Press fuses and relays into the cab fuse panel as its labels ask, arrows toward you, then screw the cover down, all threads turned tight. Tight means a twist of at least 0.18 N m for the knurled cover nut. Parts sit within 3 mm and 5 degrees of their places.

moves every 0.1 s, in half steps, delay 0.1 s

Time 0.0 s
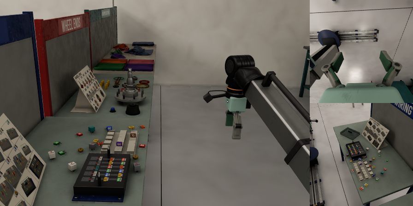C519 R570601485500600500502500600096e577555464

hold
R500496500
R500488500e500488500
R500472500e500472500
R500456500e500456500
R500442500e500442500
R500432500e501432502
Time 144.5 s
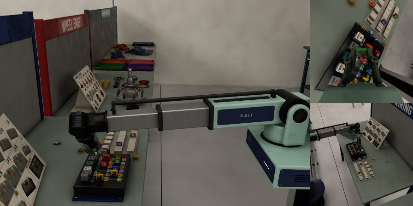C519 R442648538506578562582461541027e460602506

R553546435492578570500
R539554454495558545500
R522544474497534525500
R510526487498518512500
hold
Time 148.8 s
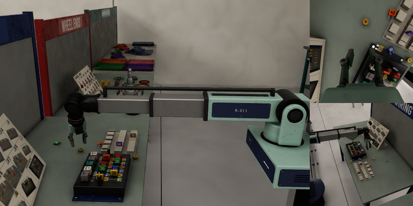C519 R416651566492594533588491547043e447597542

R382518639487442499500
R384524638487442501500
R384528638491442504500
R388536632492444506500
R395544625494446507500
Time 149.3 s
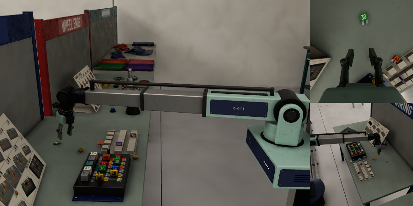C519 R393656594482597519563496578043e429599574

R411552605495454504500
R433556579497466503500
R458548550498478501500
R478532526
R492516512
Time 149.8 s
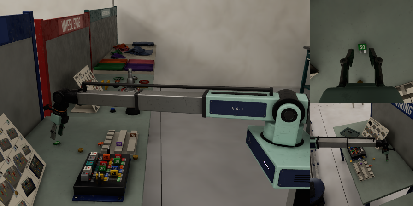C519 R378666611477597510540500591043e415608596

hold
hold
hold
R500512500
R498526501
R497538499
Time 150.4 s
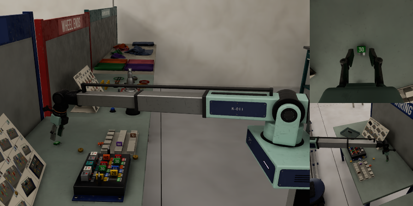C519 R377667612476597510539500592043e414610598

R497540499
R500534500
R500526500
hold
hold
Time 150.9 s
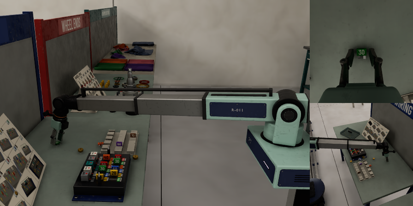C519 R377674612476597510539500592043e414616598

R500502500
R500500500500500500473
hold
R500500500
hold
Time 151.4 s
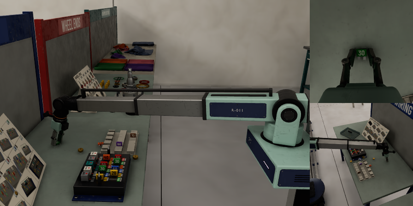C519 R377675612476597510539500592028e414617598

hold
hold
R500494500
R500486500
R500470500
R500454500
